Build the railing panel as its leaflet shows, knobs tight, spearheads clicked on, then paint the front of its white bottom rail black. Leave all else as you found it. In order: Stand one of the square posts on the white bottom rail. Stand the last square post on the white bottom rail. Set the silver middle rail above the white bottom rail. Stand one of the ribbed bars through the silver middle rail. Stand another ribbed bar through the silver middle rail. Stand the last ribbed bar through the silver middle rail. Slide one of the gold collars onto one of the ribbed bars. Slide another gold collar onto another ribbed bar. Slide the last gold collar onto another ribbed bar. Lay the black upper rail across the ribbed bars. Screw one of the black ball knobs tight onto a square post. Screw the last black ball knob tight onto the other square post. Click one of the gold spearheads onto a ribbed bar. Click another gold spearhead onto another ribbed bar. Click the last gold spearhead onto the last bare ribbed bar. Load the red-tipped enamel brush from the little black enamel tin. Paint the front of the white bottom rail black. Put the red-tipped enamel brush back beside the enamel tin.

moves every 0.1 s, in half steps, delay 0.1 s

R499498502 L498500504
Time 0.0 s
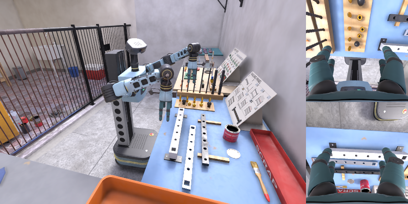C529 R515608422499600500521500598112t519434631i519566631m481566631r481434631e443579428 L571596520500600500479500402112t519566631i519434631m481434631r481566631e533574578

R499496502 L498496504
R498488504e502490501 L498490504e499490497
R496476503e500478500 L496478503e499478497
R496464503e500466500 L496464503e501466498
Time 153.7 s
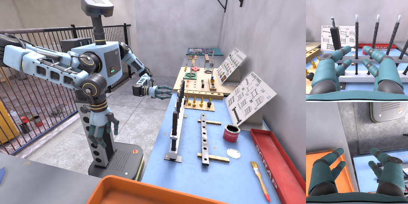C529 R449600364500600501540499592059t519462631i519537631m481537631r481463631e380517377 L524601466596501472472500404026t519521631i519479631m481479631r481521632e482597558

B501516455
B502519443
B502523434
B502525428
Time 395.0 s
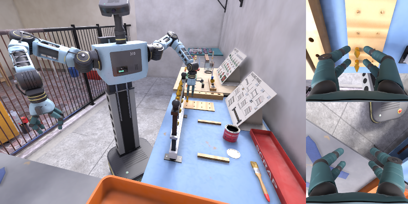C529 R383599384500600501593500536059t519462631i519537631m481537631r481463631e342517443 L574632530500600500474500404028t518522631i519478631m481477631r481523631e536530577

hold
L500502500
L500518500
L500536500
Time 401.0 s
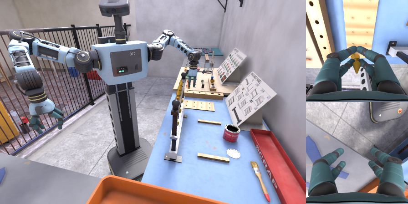C529 R383599384500600501593500536059t519462631i519537631m481537631r481463631e342517443 L574608523500600500473500404000t518506631i519493631m481488631r481511631e529527579

L495318440e533502487
L492322434
L487330425
L478354407e587482444
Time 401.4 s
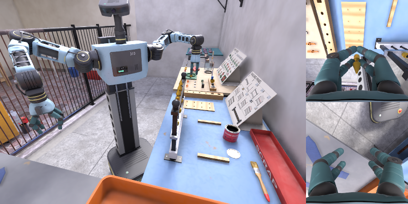C529 R383599384500600501593500536059t519462631i519537631m481537631r481463631e342517443 L574580514501600500473500404000t518506631i519493631m481488631r481511631e532527578

L466386386e591462426
L452426364499498502500e592452409
L440462347e598462392
L436488347
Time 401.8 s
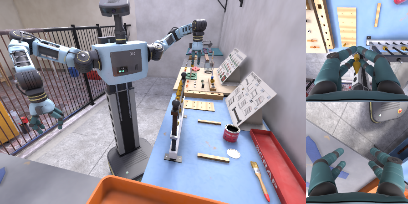C529 R383599384500600501593500536059t519462631i519537631m481537631r481463631e342517443 L570560499501600501473501404000t518506631i519493631m481488631r481511631e545522568

L438502355
L439510358
L434512351
L429514346
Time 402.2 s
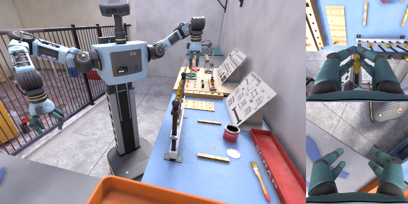C529 R383599384500600501593500536059t519462631i519537631m481537631r481463631e342517443 L561559476501600502474502403000t518506631i519493631m481488631r481511631e557514550

L429516351
L436522374e493452375
L443530406e508486404
L452536442e519512436
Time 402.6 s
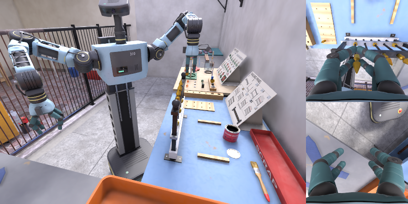C529 R383600384500600501593500536059t519462631i519537631m481537631r481463631e342517443 L551561453501600502474503403000t518506631i519493631m481488631r481511631e554498528

L463538471e520520463
L475532488496500503500
L484520497
hold
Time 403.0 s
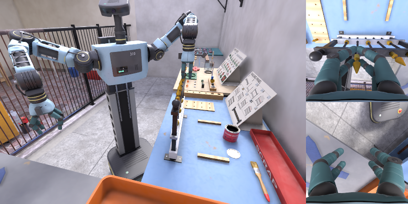C529 R383599384500600501593500536059t519462631i519537631m481537631r481463631e342517443 L544566446501600501474501404000t518506631i519493631m481488631r481511631e557500520

hold
hold
L501500503
hold
hold
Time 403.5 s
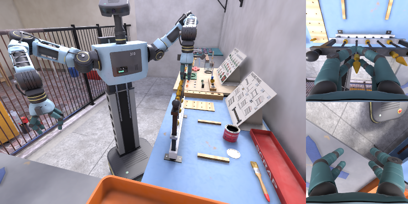C529 R383599384500600501593499536059t519462631i519537631m481537631r481463631e342517443 L543568445500600501474501404000t518506631i519493631m481488631r481511631e557500519

hold
hold
L500498504
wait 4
L500510504t500494497i500510495m500513495r500487495
L500518504497502501500t500490495i500516492m500519492r500481492
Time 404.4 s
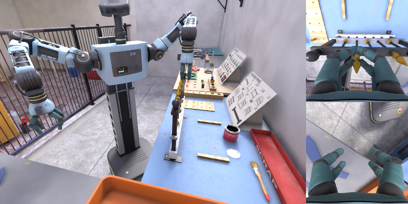C529 R383599384500600501593499536059t519462631i519537631m481537631r481463631e342517443 L543568445500600501474501404000t518506631i519493631m481488631r481511631e557500520

L501528507t500489494i500517490m500520490r500480490
L499532506i500517491
L500534504m500520490
L501532503
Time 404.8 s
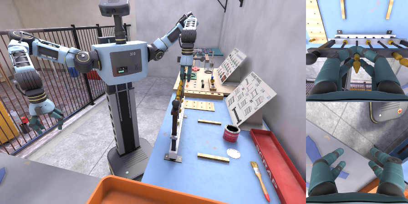C529 R383599384500600501593499536059t519462631i519537631m481537631r481463631e342517443 L543571446500600500473500404000t518505630i519494630m481489631r481510631e558501520

L499522502
hold
Lm500519491
L503512504
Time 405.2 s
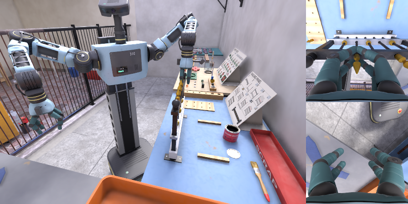C529 R383599384500600501593499536059t519462631i519537631m481537631r481463631e342517443 L543574446499600499473499404000t518505630i519494630m481489630r481510630e558502519

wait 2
Lt500492496i500514493m500516493r500483493
Lt500502499i500502497m500506497r500494497
Lt500513501i500488500m500493500r500507500
Lt500517501i500483501m500489501r500512501
Lm500487501r500513501
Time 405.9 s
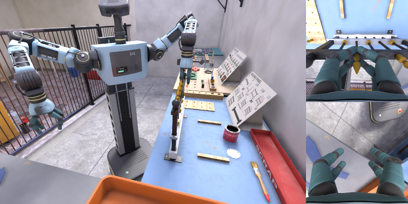C529 R383600384500600501593499536059t519462631i519537631m481537631r481463631e342517443 L543574446499600499473499404000t518509630i519493629m481488630r481512630e559502519

Lm500489501r500511501
L501500503t500502500m500496500r500504500
Lm500500501r500500501
L499492502m500502500r500498500
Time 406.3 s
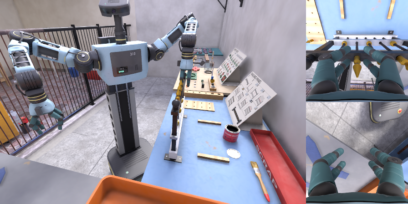C529 R383599384500600501593500536059t519462631i519537631m481537631r481463631e342517443 L543575446499600500473500404028t518523631i519478631m481476631r481524631e559502519

L501480503
L501462503
L501442503
L499428502
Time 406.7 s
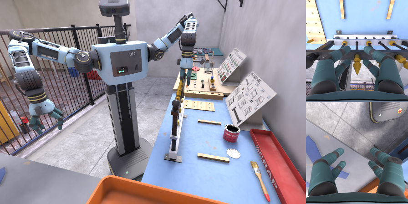C529 R383599384500600501593500536059t519462631i519537631m481537631r481463631e342517443 L544573446500600499473499404029t518523631i519478631m481477631r481523631e558502520

L499422502
L499428502
L499440502
L499458502
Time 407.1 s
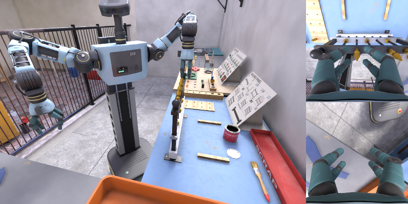C529 R383599384500600501593500536059t519462631i519537631m481537631r481463631e342517443 L543562446500600499473499404029t518523631i519477631m481477631r481523631e556499522

hold
hold
hold
hold
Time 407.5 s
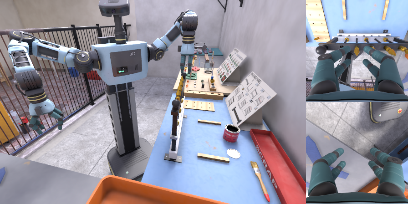C529 R383599384500600501593499536059t519462631i519537631m481537631r481463631e342517443 L543557446500600500473499404029t518523631i519477631m481477631r481523631e555498522

hold
R501494503e501492498 L501494503
R501480503e501478498 L500482504e505486498
R501462503e501460498 L500464504e505468498
R499444502e502446501 L500446504e503452499
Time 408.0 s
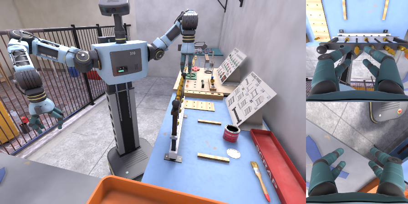C529 R383598384500600501593499536059t519462631i519537631m481537631r481463631e343516443 L543555446500600500473500404029t518523631i519477631m481477631r481523631e555498522

R499432502e501440503 L501434503e498442499
R499432502e501440503 L501432503e496440498
R501438503e499444502 L499436502e499442497
R501452503e500446496 L499450502e502444496
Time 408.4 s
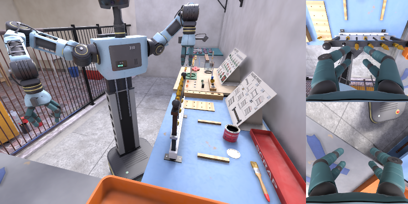C529 R383589384500600501593500536059t519462631i519537631m481537631r481463631e343508443 L543547446500600499473499404029t518523631i519477631m481477631r481523631e555490522

R501470503
hold
hold
hold
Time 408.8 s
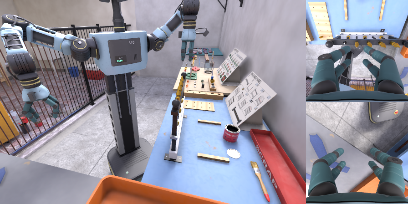C529 R383584384500600501593499536059t519462631i519537631m481537631r481463631e343501442 L543541446500600500473500404029t518523631i519477631m481477631r481523631e555483522

hold
Le494492499
Le482480500
L500500504e472472502
L503502517e473474516
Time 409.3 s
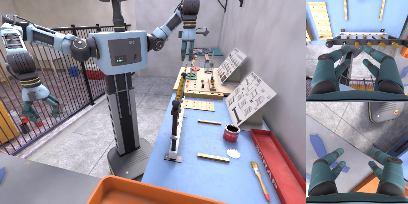C529 R383583384500600501593500536059t519462631i519537631m481537631r481463631e343501443 L543541446500600499473499404029t518523631i519477631m481477631r481523631e555482522

L510506534e483488532
L521514563
L531520593
L541528624501498498500
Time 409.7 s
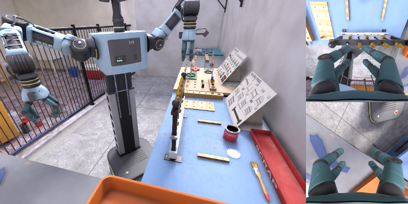C529 R383584384500600501593499536059t519462631i519537631m481537631r481463631e343501443 L545542451500600499473499404029t518523631i519477631m481477631r481523631e552480526

L546534649
L546538650
L538536638503502499500e508630622
L533536622e464572607
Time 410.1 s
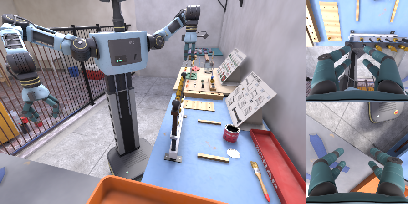C529 R383583384500600501593499536059t519462631i519537631m481537631r481463631e343501443 L552546470500600498475498403029t518523631i519477631m481477631r481523631e556495547

L534538627e407512611
L539544645e368494619
L539562659e351502613
L536586661e350506590
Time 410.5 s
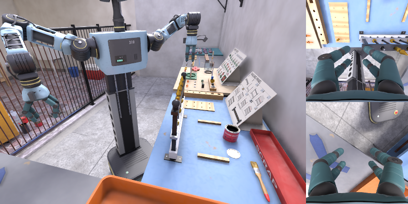C529 R383584384500600501593499536059t519462631i519537631m481537631r481463631e343501442 L559553492500600499473499404029t518523631i519477631m481477631r481523631e546502565

L528614646e365498564
L517638626
L509654602
L498666583503500499500
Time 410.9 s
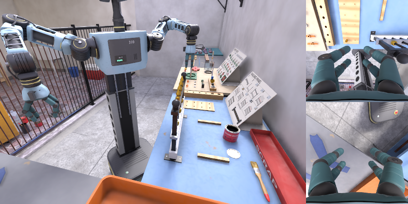C529 R383583384500600501593499536059t519462631i519537631m481537631r481463631e343501442 L563571514499600499473499404029t518523631i519477631m481477631r481523631e525503578

L490672573
L483676567e530506492
L482676565e549520490
L483674563e566534487
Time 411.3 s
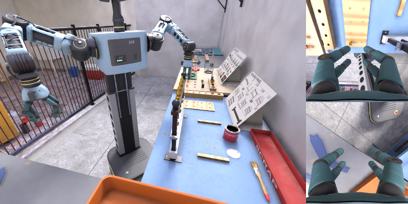C529 R383583384500600501593499536059t519462631i519537631m481537631r481463631e343501442 L562598525499600499473499404029t518523631i519477631m481477631r481523631e524502578

L485660555e571544485
L487642545e570550484
L492612531
L494584517
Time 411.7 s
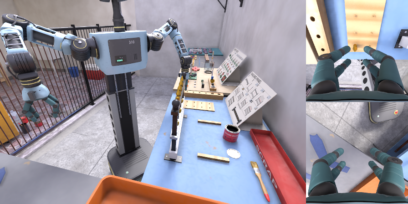C529 R383583384500600501593499536059t519462631i519537631m481537631r481463631e343501442 L560622533499600499473499404029t518523631i519477631m481477631r481523631e534508576

L497554510
hold
hold
hold
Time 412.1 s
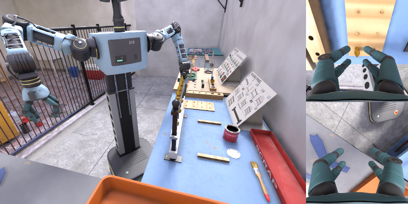C529 R383583384500600501593500536059t519462631i519537631m481537631r481463631e343501443 L560631534500600500473500404029t518523631i519477631m481477631r481523631e541514574

L500500500
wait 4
L500500500
L499500497
hold
hold
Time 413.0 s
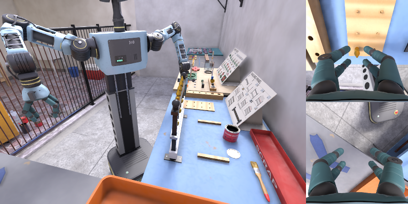C529 R383583384500600501593500536059t519462631i519537631m481537631r481463631e343501442 L560631534500600500473500404029t518523631i519477631m481477631r481523631e541514574

L500500500
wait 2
L499518502
L501536503
L502554501
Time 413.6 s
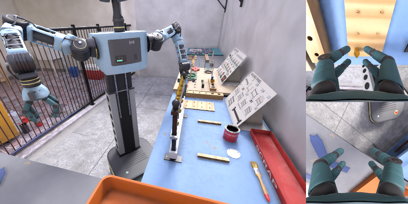C529 R383583384500600501593500536059t519462631i519537631m481537631r481463631e343501442 L560633534500600500473500404029t518523631i519477631m481477631r481523631e541514574

L502560501
L500558500
L499552502
L500534500
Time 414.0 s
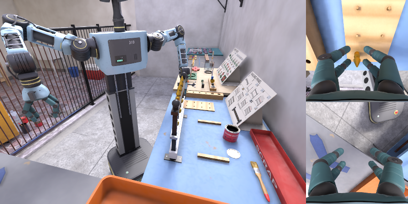C529 R383583384500600501593500536059t519462631i519537631m481537631r481463631e343501443 L560642534500600500473500404029t518523631i519477631m481477631r481523631e547520571

hold
hold
L499502502
hold
Lt500496500i500504500m500505500r500495500
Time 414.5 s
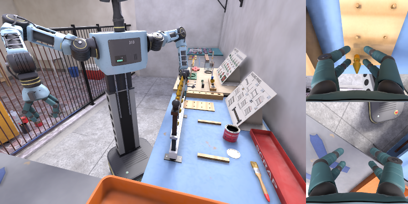C529 R383583384500600501593500536059t519462631i519537631m481537631r481463631e343501443 L560645534500600500473500404029t518523631i519477631m481477631r481523631e550522569

hold
Lt500496500i500504500m500505500r500495500
Lt500496500i500504500m500505500r500495500
Lt500496500i500504500m500505500r500495500
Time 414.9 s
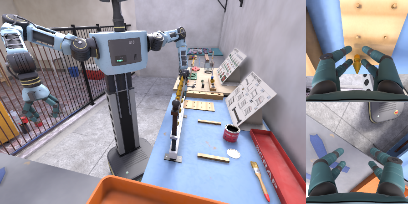C529 R383583384500600501593500536059t519462631i519537631m481537631r481463631e343501442 L560645534500600500473500404021t518518631i519481631m481482631r481518631e550522569

Lt500496500i500504500m500505500r500495500
Lt500496500i500504500m500505500r500495500
Lt500496500i500504500m500505500r500495500
Lt500496500i500504500m500501500r500499500
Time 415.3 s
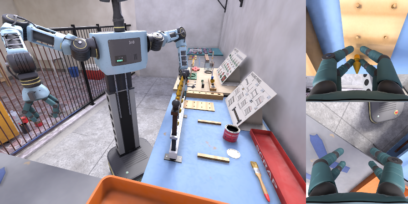C529 R383583384500600501593500536059t519462631i519537631m481537631r481463631e343501442 L560645534500600500473500404011t518513631i519486631m481487631r481513631e550522569

Lt500496500i500504500m500500499r500500499
Lt500496500i500504500m500500499r500500499
Lt500495500i500504500
Lt500495500i500504500
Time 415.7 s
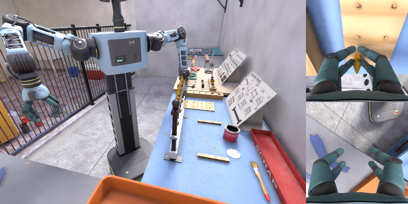C529 R383583384500600501593500536059t519462631i519537631m481537631r481463631e343501442 L560645534500600500473500404002t518508631i519490631m481487631r481514631e550522569

Li500504500
Lt500499500i500501500m500501500r500498500
Lt500497498i500506497m500506498r500493498
hold
Lt500496498i500507497m500507498r500492497
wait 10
L500498500
L500488500
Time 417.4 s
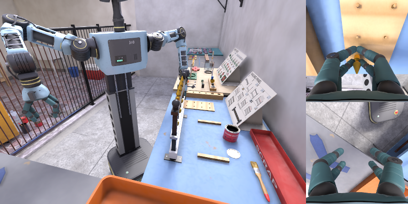C529 R383583384500600501593500536059t519462631i519537631m481537631r481463631e343501442 L560645534500600500473500404000t518505631i519493631m481488631r481512631e550522569

L500476500
L497462501
L498452499
L498452499
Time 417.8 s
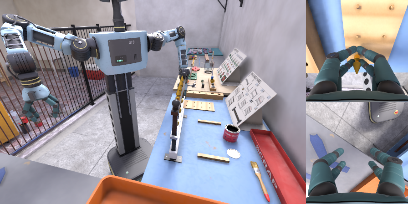C529 R383583384500600501593500536059t519462631i519537631m481537631r481463631e343501442 L560642534500600500473500404000t518505631i519493631m481488631r481512631e549520570

L500460500
L500474500
hold
hold
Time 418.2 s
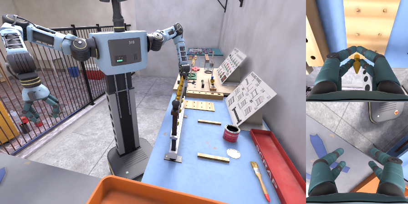C529 R383583384500600501593500536059t519462631i519537631m481537631r481463631e343501442 L560636534500600500473500404000t518505631i519493631m481488631r481512631e545516572

hold
hold
L500484500
L501464498
L504436491
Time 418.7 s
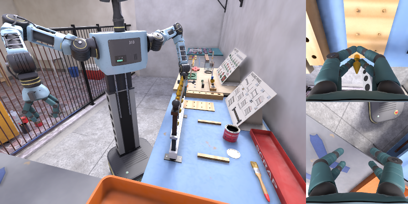C529 R383583384500600501593500536059t519462631i519537631m481537631r481463631e343501442 L560635534500600500473500404000t518505631i519493631m481488631r481512631e544515572

L508410484e449456518
L515384469e440452520
L522364455500500500500e439454517
L526350446e442462514
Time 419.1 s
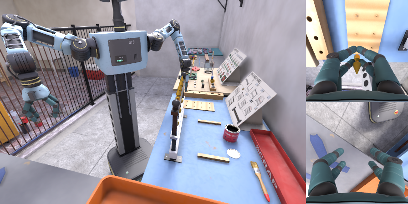C529 R383583384500600501593500536059t519462631i519537631m481537631r481463631e343501442 L561625533500600500473500404000t518505631i519493631m481488631r481512631e537509575

L528342440e450472512
L529336439e463484509
L528336436e479494508
L528334436e499504502
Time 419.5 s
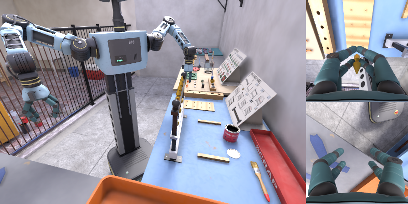C529 R383583384500600501593500536059t519462631i519537631m481537631r481463631e343501442 L566599523501600500474500404000t518505631i519493631m481488631r481512631e529504577

L527336435e520508494
L520346425
L509362411
L491392394
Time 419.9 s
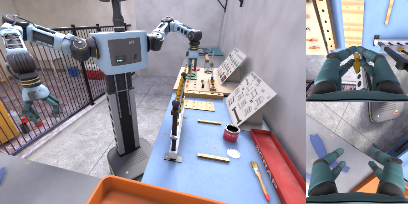C529 R383583384500600501593500536059t519462631i519537631m481537631r481463631e343501442 L570573513501600500474501404000t518505631i519493631m481488631r481512631e530504577

L473422376
L455456363
L442482352
L435502354
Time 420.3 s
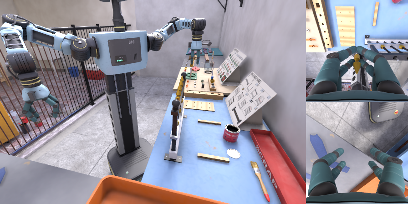C529 R383583384500600501593500536059t519462631i519537631m481537631r481463631e343501442 L567559496501600501473501404000t518505631i519493631m481488631r481512631e545506568

L434512355e644682325
L437516368e607682314
L440516380e568642322
L443522406e535578366
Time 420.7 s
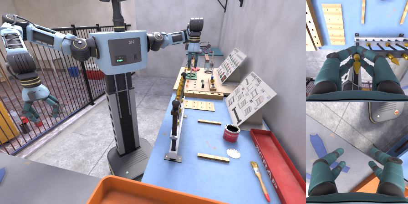C529 R383583384500600501593500536059t519462631i519537631m481537631r481463631e343500442 L558560474500600501473501404000t518505631i519493631m481488631r481512631e567528545

L447528435e516532415
L456532466e506506459
L467532486e501500483
L479526497e500500496
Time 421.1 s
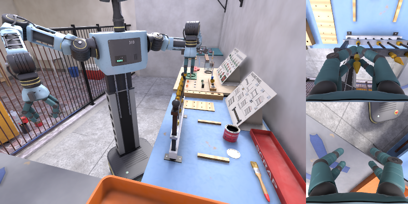C529 R383583384500600501593500536059t519462631i519537631m481537631r481463631e343500443 L550564461500600501473501404000t518505631i519493631m481488631r481512631e572538528

hold
hold
hold
hold
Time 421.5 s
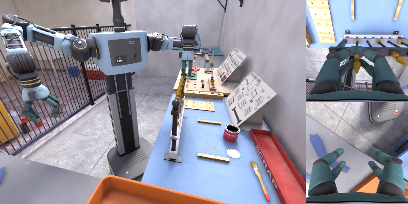C529 R383583384500600501593500536059t519462631i519537631m481537631r481463631e343501443 L548567460500600500473500404000t518505631i519493631m481488631r481512631e572538528

hold
hold
hold
L500498504
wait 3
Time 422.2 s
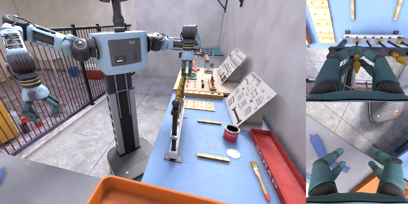C529 R383583384500600501593500536059t519462631i519537631m481537631r481463631e343501443 L548567461500600500473500404000t518505631i519493631m481488631r481512631e572538528

L498508504
L498520504t500493497i500511495m500511495r500489495
L498530504t500489495i500517492m500518492r500482492
L498534504t500488494i500518490m500519491r500481491
